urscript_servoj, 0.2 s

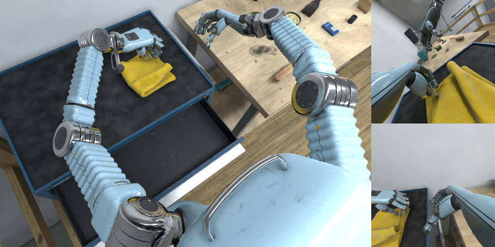R joints 108 13 -148 33 -138 -45 -24, 685 136 1084, -44 52 -73, 85 50 -16, 70, tips 16 46 128, 25 132 127, 7 132 128, -11 133 123, -28 136 106. L joints 38 51 -6 68 87 -66 -48, 630 315 994, 7 -6 -100, -74 67 -9, 9, tips 16 -74 126, 25 -99 127, 7 -101 127, -11 -99 123, -28 -102 106. Torso joints 441. Camera 64 152 1709, 41 -1 -91, 17 -98 9
servoj([1.8808, 0.2276, -2.5764, 0.5779, -2.4131, -0.7801, -0.4109]) # right
rq_move(91) # right
set_thumb([0.016, 0.046, 0.128]) # right
set_index([0.025, 0.132, 0.127]) # right
set_middle([0.007, 0.132, 0.128]) # right
set_ring([-0.011, 0.133, 0.123]) # right
set_little([-0.028, 0.136, 0.106]) # right
servoj([0.6684, 0.8902, -0.1005, 1.1893, 1.5141, -1.1572, -0.8291]) # left
rq_move(233) # left
set_thumb([0.016, -0.074, 0.126]) # left
set_index([0.025, -0.099, 0.127]) # left
set_middle([0.007, -0.101, 0.127]) # left
set_ring([-0.011, -0.099, 0.123]) # left
set_little([-0.028, -0.102, 0.106]) # left
set_torso([0.441])

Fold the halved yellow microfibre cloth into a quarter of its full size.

rq_move(90) # right
set_thumb([0.017, 0.045, 0.128]) # right
servoj([0.6635, 0.8935, -0.0973, 1.1914, 1.5172, -1.1596, -0.8307]) # left
rq_move(253) # left
set_thumb([0.016, -0.079, 0.126]) # left
set_index([0.025, -0.094, 0.127]) # left
set_middle([0.007, -0.096, 0.127]) # left
set_ring([-0.011, -0.094, 0.123]) # left
set_little([-0.028, -0.096, 0.106]) # left
